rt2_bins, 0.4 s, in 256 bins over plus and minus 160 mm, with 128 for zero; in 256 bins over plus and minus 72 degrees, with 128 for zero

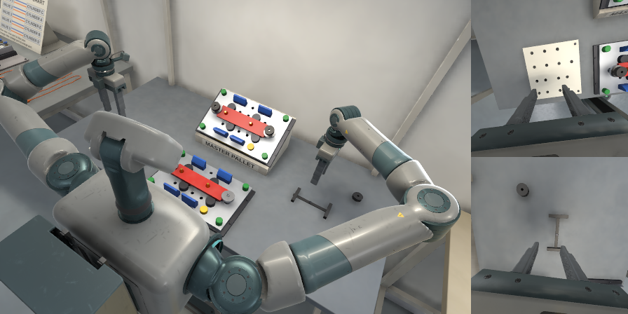R 623 -264 124, 0 0 -100, -100 9 0, 56. L 399 492 185, 0 0 -100, 0 -100 0, 66. Base. Camera -146 -300 867, 64 31 -71, 52 -85 9

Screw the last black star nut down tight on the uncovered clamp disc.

0 166 65 120 128 128 160 143 128 128 128 128 128 128 124 128 128 128
